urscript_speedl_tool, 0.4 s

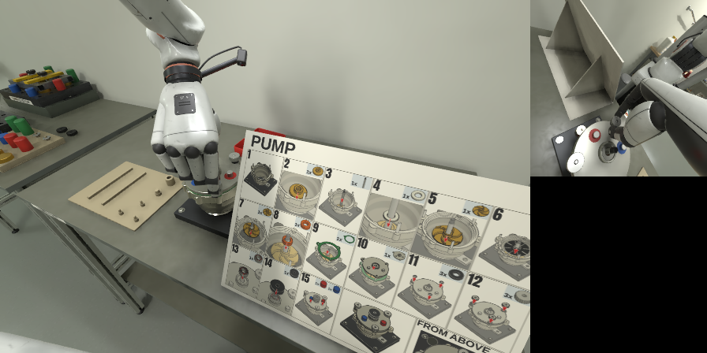R -120 320 380, 1 100 0, 15 0 -99, 9, tips 21 46 177, 22 88 178, 9 64 89, -15 60 80, -31 59 73. Camera 1321, -3 63 78, 100 5 0

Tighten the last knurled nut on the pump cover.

speedl(in_tool([0.000, 0.000, 0.000, -0.01, 0.00, 1.14]), a=5)
rq_move(255)
set_thumb([0.000, 0.000, 0.000])
set_index([0.000, 0.000, 0.000])
set_middle([0.000, 0.000, 0.000])
set_ring([0.000, 0.000, 0.000])
set_little([0.000, 0.000, 0.000])
